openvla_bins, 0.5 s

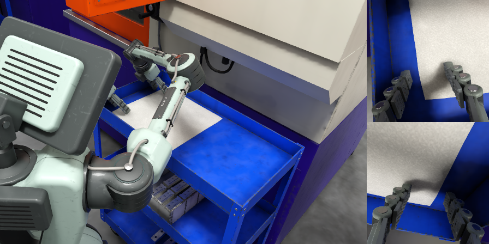R -95 -135 1339, 30 45 84, -73 -45 51, 54. L -231 -59 1215, 31 45 84, 73 45 -51, 54. Camera 1450, 10 -80 -60

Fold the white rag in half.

130 127 126 128 128 128 64 130 128 126 127 129 127 64
